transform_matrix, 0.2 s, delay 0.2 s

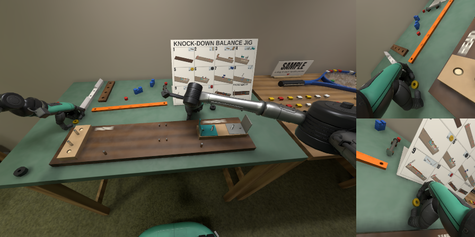R 586 -109 -4, 1 0 -100, 94 -34 1, 20, tips 16 23 106, 17 72 107, 6 43 74, -10 40 66, -21 39 59. L 573 412 -4, 0 0 -100, -91 42 0, 20, tips 16 -22 107, 17 -71 107, 6 -43 75, -10 -40 66, -21 -39 60. Base. Head -5 38. Camera 146 -8 433, 69 -7 -72, -9 -100 1
right matrix: 0.337 0.942 0.006 0.586 0.942 -0.337 -0.003 -0.109 -0.001 0.006 -1.000 -0.004; gripper: 0.020; thumb: 0.016 0.023 0.106; index: 0.017 0.072 0.107; middle: 0.006 0.043 0.074; ring: -0.010 0.040 0.066; little: -0.021 0.039 0.059
left matrix: -0.419 -0.908 0.001 0.573 -0.908 0.419 -0.002 0.412 0.001 -0.002 -1.000 -0.004; gripper: 0.020; thumb: 0.016 -0.022 0.107; index: 0.017 -0.071 0.107; middle: 0.006 -0.043 0.075; ring: -0.010 -0.040 0.066; little: -0.021 -0.039 0.060
base: 0.000 0.000 0.000
head: -0.088 0.662

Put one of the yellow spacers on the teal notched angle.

right matrix: 0.337 0.942 0.005 0.586 0.942 -0.337 -0.003 -0.109 -0.001 0.006 -1.000 -0.006; gripper: 0.015; thumb: 0.017 0.027 0.106; index: 0.017 0.067 0.107; middle: 0.006 0.043 0.075; ring: -0.010 0.041 0.066; little: -0.021 0.039 0.058
left matrix: -0.420 -0.908 -0.001 0.573 -0.908 0.420 -0.001 0.412 0.001 0.000 -1.000 -0.007; gripper: 0.015; thumb: 0.017 -0.027 0.107; index: 0.017 -0.068 0.108; middle: 0.006 -0.044 0.074; ring: -0.010 -0.040 0.067; little: -0.020 -0.039 0.059
